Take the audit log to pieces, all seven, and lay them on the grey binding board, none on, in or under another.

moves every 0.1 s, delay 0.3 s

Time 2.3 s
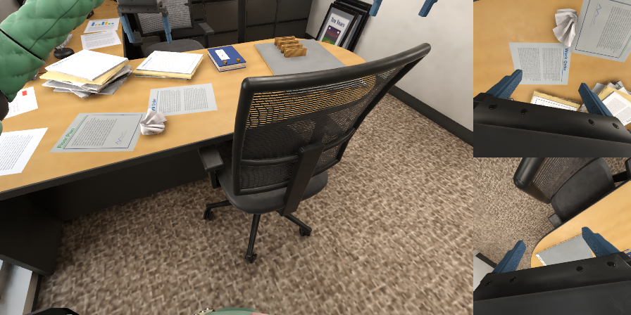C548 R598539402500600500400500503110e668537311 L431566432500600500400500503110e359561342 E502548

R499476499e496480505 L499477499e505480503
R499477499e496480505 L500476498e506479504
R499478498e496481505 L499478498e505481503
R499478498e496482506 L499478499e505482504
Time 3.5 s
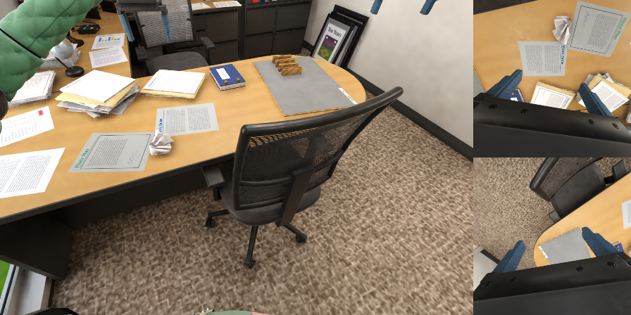C548 R599539402500600500400500503110e668538311 L431565432500600500400500503110e359562342 E502548

R499482499e496485506 L499482499e506484504
R499479499e496482506 L500479499e506481504
R499475498e495479506 L499476498e506479504
R499477498e495481506 L499477498e506481504
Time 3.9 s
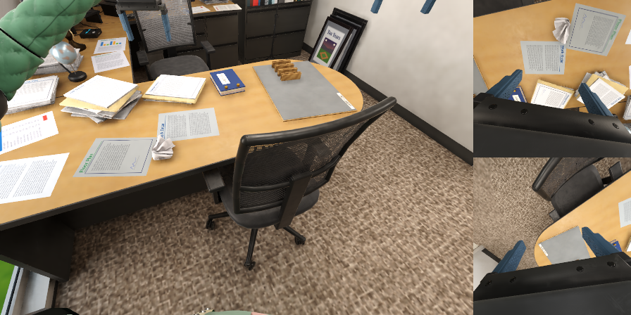C548 R599539402500600500400500503110e668537311 L431565432500600500400500503110e359561342 E502548

R499480498e495484507 L499480499e506484504
R499481499e495484507 L500481499e506483504
R499479499e495482507 L500479499e506482504
R499477499e495481507 L499478499e506481504
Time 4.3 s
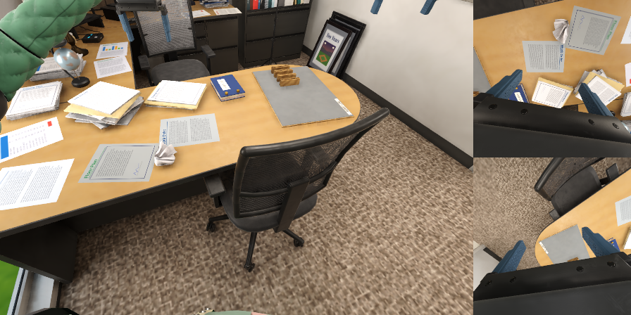C548 R599539402500600500400500503110e668538310 L431565432500600500400500503110e358562342 E502548

R499477498e495480506 L499478498e506481504
R499480498e495483506 L499481498e506483504
R499481498e495485507 L499482499e506485504
R499482499e495485507 L499482499e506484504
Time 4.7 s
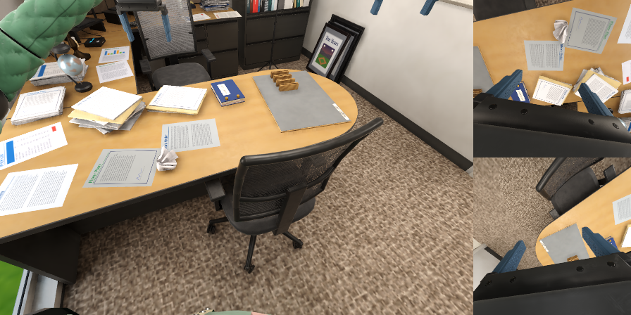C548 R598539402500600500400500503110e668537310 L431565432500600500400500503110e358561342 E502548

R499482499e495484507 L499482499e506484504
R499486499e496485506 L499486498e505486503
R499489498e496490506 L500490498e506490504
Re495496507 L500494499
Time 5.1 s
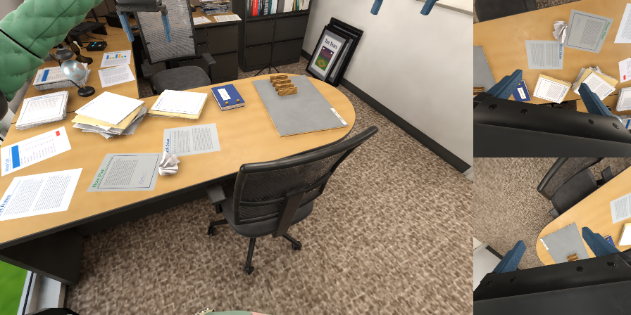C548 R599539401500600500400500503110e668538310 L431565432500600500400500503110e358562342 E502548

L499497499
hold
hold
hold
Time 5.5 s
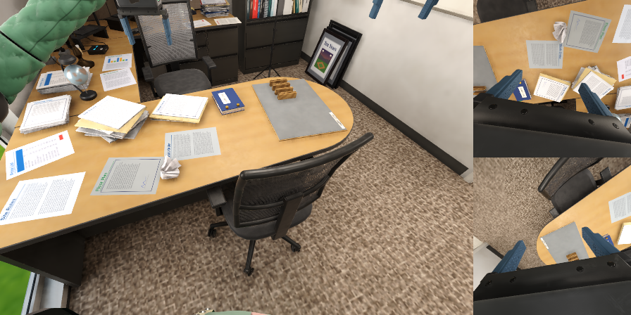C548 R599541401500600500400500503110e668539310 L431567432500600500400500503110e358563342 E502548

hold
Le503493503
Le499482501
Le497478499
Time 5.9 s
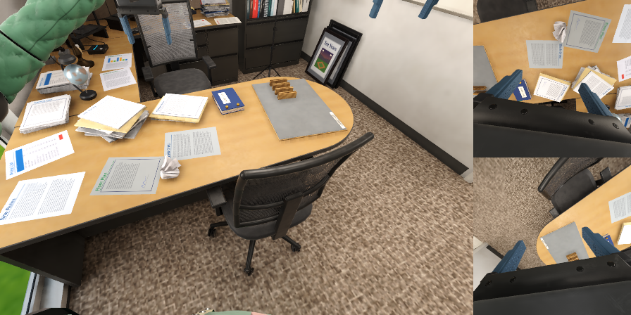C548 R599541401500600500400500503110e668539310 L431567432500600500400500503110e358563341 E502548

Re495500507 Le497475499
Re495501507 Le498474499
Le500474500
R499498499 Le502475501
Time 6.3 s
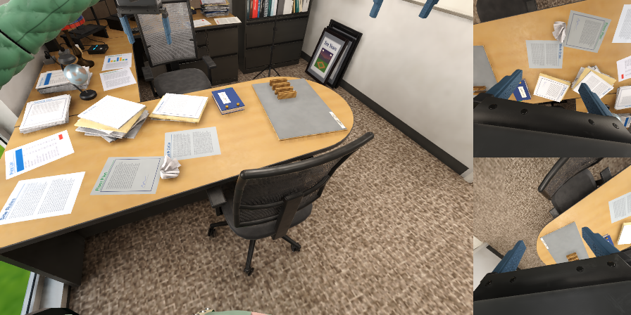C548 R599541401500600500400500503110e668539310 L431567432500600500400500503110e356557340 E502548

L500498499e503475501
R499499499 Le504476501
Le504474500
Le504475499
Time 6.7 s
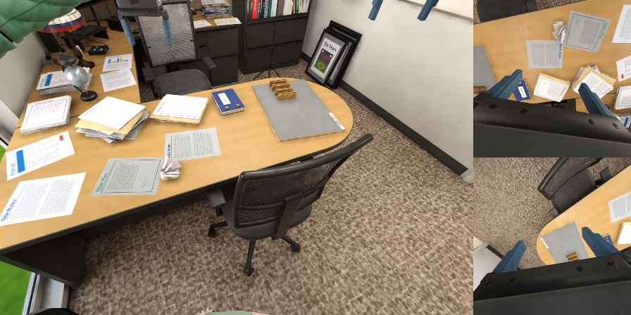C548 R599542401500600500400500503110e669539310 L431568432500600500400500503110e353545337 E502548

Le506477501
Le507476501
Le508476501
Le508484502
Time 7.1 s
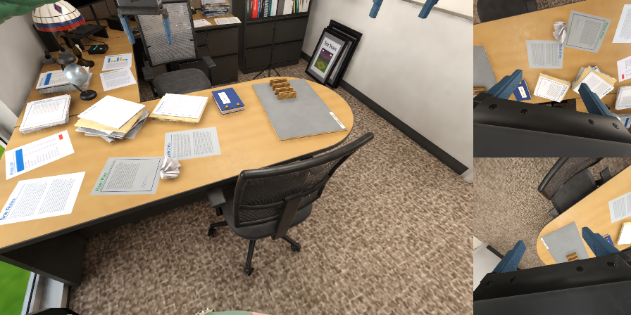C548 R598541401500600500400500503110e668539310 L431567432500600500400500503110e351530334 E502548

hold
hold
hold
hold
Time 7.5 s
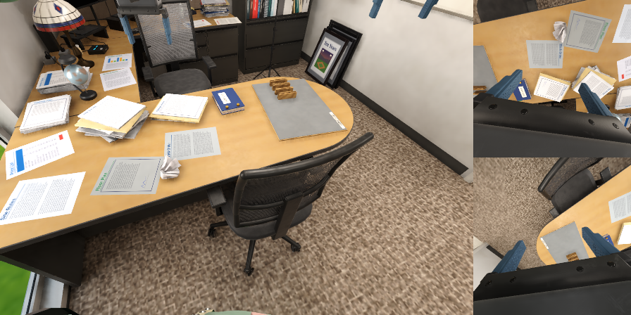C548 R598541402500600500400500503110e668539310 L431567432500600500400500503110e351522333 E502548

hold
L499498498 B500499500
B500496502
B501491504
B501485506
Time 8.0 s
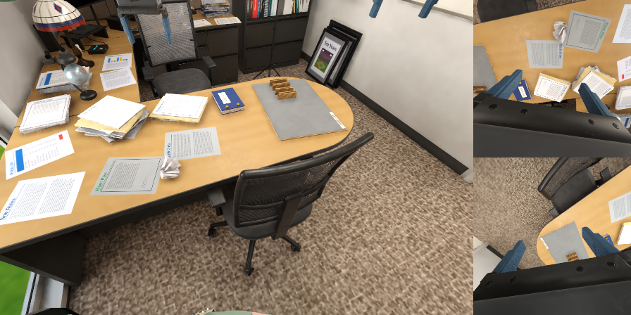C548 R598541401500600500400500503110e668539310 L431567432500600500400500503110e352522332 E502548

B502480507
B502476509
B502471511
B503467513
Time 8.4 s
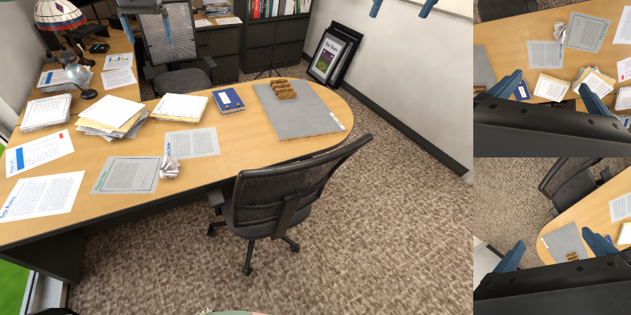C548 R599540402500600500400500503110e669539310 L431567432500600500400500503110e353522332 E502548

B504462515
B504458516
B504455517
B505450519
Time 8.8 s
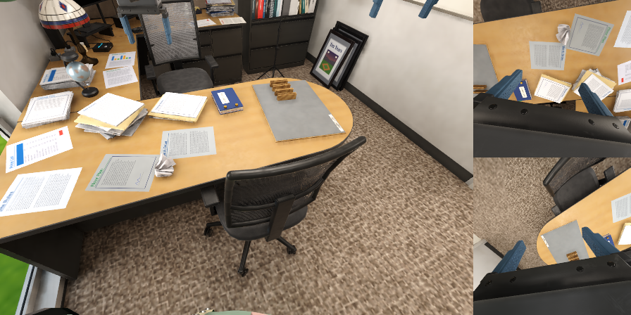C548 R599540402500600500400500503110e670539311 L431567432500600500400500503110e354522332 E502548

B505449520
B505446521
B505444522
B506441523
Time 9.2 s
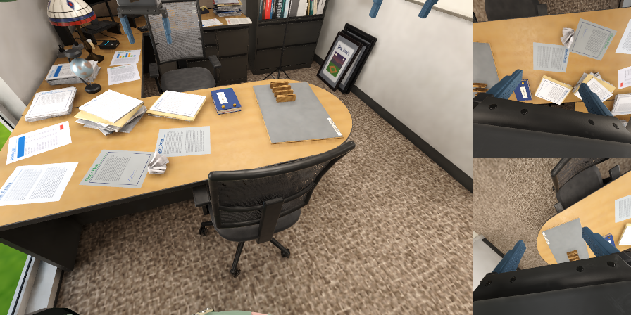C548 R599540402500600500400500503110e671539312 L431567432500600500400500503110e354522331 E502548

B506441523
B506437524
B506438524
B506439524
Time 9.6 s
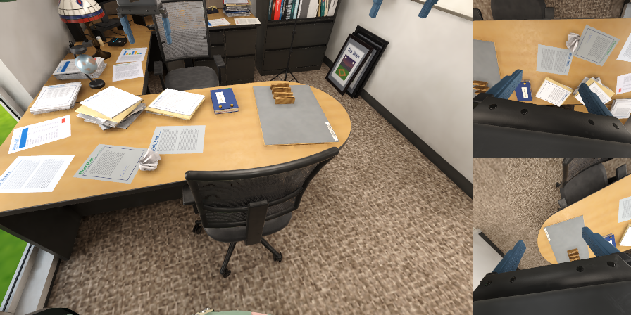C548 R599540402500600500400500503110e671539312 L431567432500600500400500503110e354522331 E502548

B507437525
B506439524
B506439524
B506441523
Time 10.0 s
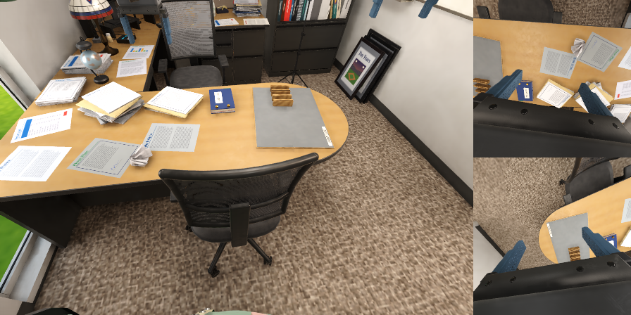C548 R598541402500600500400500503110e668539310 L431567432500600500400500503110e352522333 E502548

B506442522
B505445521
B505448520
B505450520
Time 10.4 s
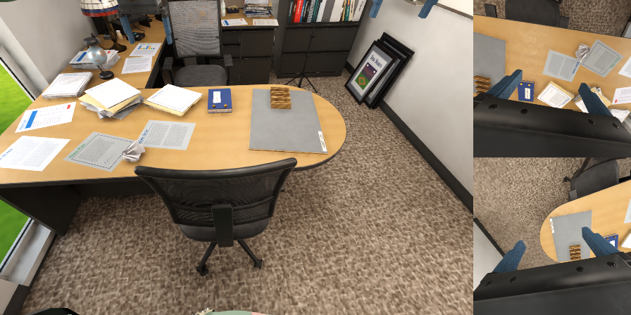C548 R599541402500600500400500503110e670539312 L431567432500600500400500503110e354522331 E502548

B504454518
B504457517
B504461515
B503465514
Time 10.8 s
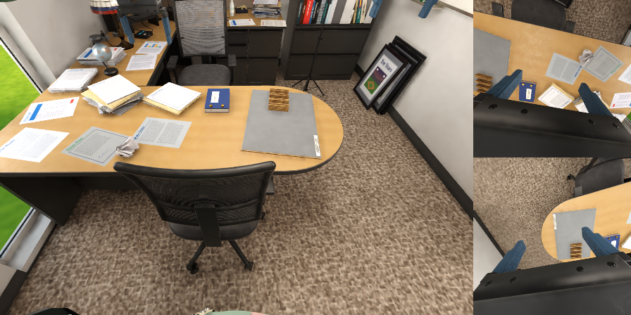C548 R598541402500600500400500503110e667539310 L431567432500600500400500503110e351522332 E502548

B503469512
B503473510
B502479508
B501484507
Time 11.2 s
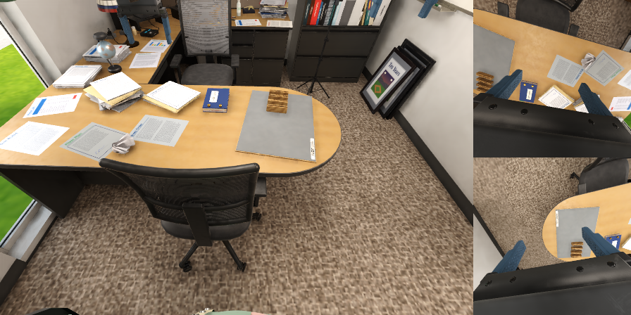C548 R598541402500600500400500503110e669539311 L431567432500600500400500503110e352522332 E502548

B501488505
B500493502
B500497501
B502498502
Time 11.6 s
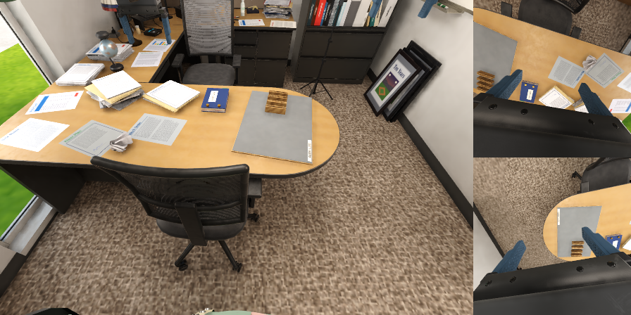C548 R598541401500600500400500503110e667539310 L430567432500600500400500503110e350522332 E502548

B504496503
B506493504
B508490505
B510487507
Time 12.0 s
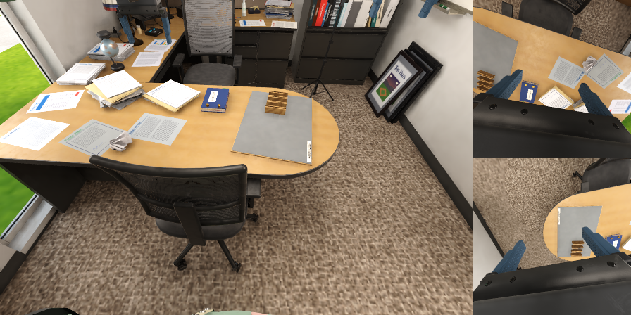C548 R598540402500600500400500503110e668539310 L431567432500600500400500503110e351522333 E502548

B512484509
B514481510
B515479511
B517476513
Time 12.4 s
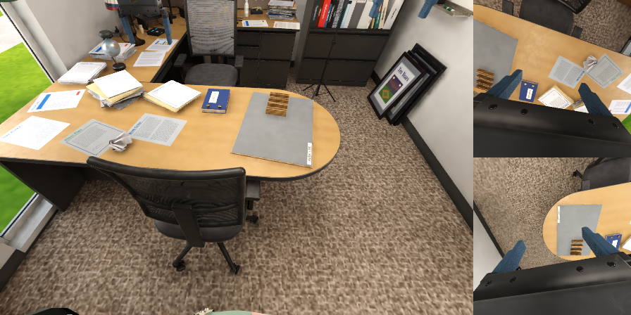C548 R599541402500600500400500503110e669539310 L431567432500600500400500503110e352522333 E502548

B520473514
B521472514
B523470516
B524468517
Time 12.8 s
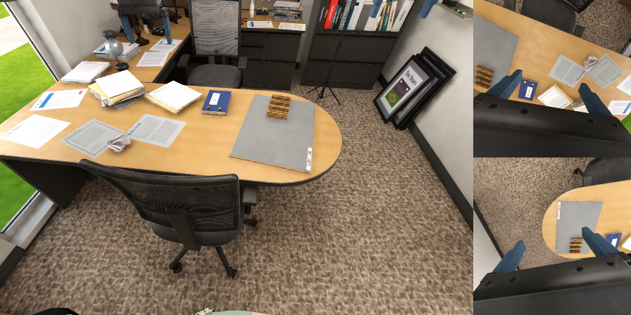C548 R598540402500600500400500503110e669539312 L431567432500600500400500503110e353522333 E502548

B525467518
B527465519
B528463519
B528462520
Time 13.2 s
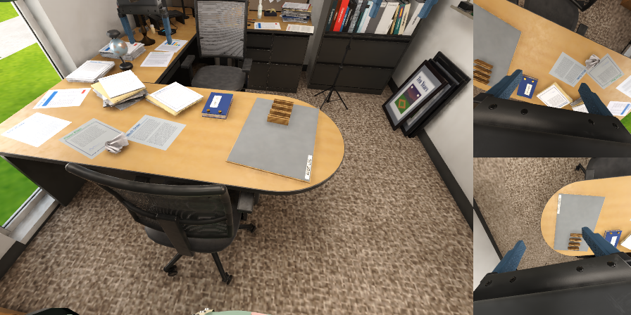C548 R599541402500600500400500503110e669539313 L431567432500600500400500503110e353522333 E502548

B529461521
B531460522
B531460521
B530459521
